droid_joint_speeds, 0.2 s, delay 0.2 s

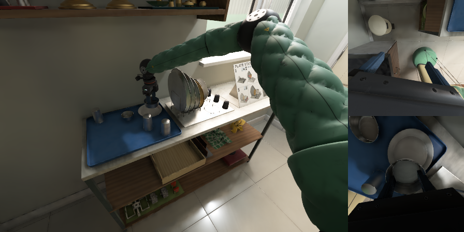R joints 110 18 -126 81 -64 65 -10, 896 -34 107, 0 0 -100, 88 -47 0, 58. L joints 93 97 -69 132 -74 108 -142, 444 529 309, 0 0 -100, 0 -100 0, 110. Torso joints 639. Base. Camera 147 -12 570, 77 -17 -62, -21 -98 1

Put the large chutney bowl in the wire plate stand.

[0.14, 0.39, 0.15, 0.62, -0.25, 0.11, 0.70, 0.44, 0.00, -0.01, 0.00, -0.01, 0.00, 0.00, 0.00, 0.00, -0.001, 0.000, 0.000, 0.00]
